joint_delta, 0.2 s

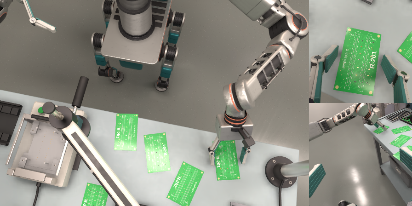R joints 53 33 -7 144 -114 95 -16, 390 -80 281, 20 93 -31, 97 -24 -7, 144. L joints 62 61 -47 101 -158 95 18, 687 486 20, 55 15 -82, 26 -97 0, 90. Torso joints 218. Camera 838 276 974, -30 -7 -95, -20 98 -1

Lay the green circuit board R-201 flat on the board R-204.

L497500501501500497502499
